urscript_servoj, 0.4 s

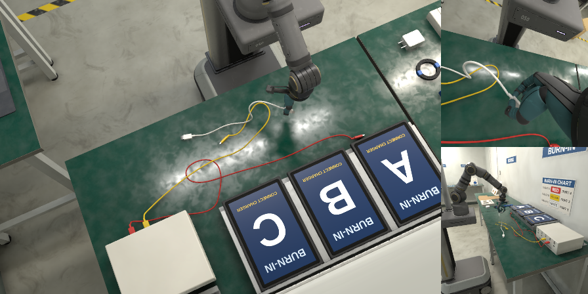R joints 31 27 27 108 -15 58 -138, 431 -80 864, 35 -38 -86, -71 50 -51, 0, tips 15 30 90, 16 44 92, 6 37 53. Torso joints 514. Base. Camera 878 -395 2081, -33 7 -94, 40 91 -7
servoj([0.5453, 0.4656, 0.4786, 1.8810, -0.2663, 1.0059, -2.4027])
rq_move(255)
set_thumb([0.015, 0.030, 0.090])
set_index([0.016, 0.044, 0.092])
set_middle([0.006, 0.037, 0.053])
set_torso([0.514])
set_base([0.000, 0.000, 0.0000])

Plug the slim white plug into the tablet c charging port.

servoj([0.4439, 0.5051, 0.2988, 1.8279, -0.4954, 0.8208, -2.0613])
set_thumb([0.017, 0.045, 0.082])
set_index([0.019, 0.030, 0.081])
